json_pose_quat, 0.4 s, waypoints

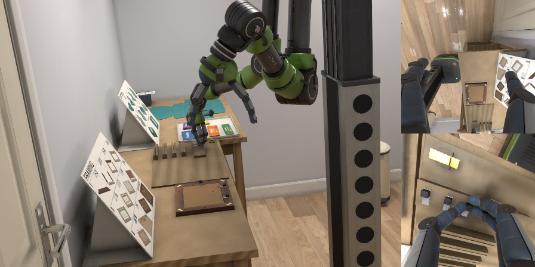R 391 -489 837, -4 0 -100, -44 90 2, 5, tips 0 -11 144, 12 9 145, -12 12 146. L 358 496 1192, 2 2 -100, 99 -14 2, 126, tips 0 75 145, 12 -74 147, -12 -74 147. Base. Camera 447 1669 1502, -3 -96 -28, -99 6 -11
{"right": {"position": [0.391, -0.489, 0.837], "rotation": [0.020, 0.228, -0.973, -0.005], "gripper": 0.005, "thumb": [0.000, -0.011, 0.144], "index": [0.012, 0.009, 0.145], "middle": [-0.012, 0.012, 0.146]}, "left": {"position": [0.358, 0.496, 1.192], "rotation": [0.001, -0.755, -0.656, -0.014], "gripper": 0.126, "thumb": [0.000, 0.075, 0.145], "index": [0.012, -0.074, 0.147], "middle": [-0.012, -0.074, 0.147]}, "base": [0.000, 0.000, 0.000]}

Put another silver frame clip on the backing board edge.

{"right": {"position": [0.391, -0.489, 0.841], "gripper": 0.001, "thumb": [0.000, -0.009, 0.143], "index": [0.012, 0.010, 0.145], "middle": [-0.012, 0.008, 0.145]}}
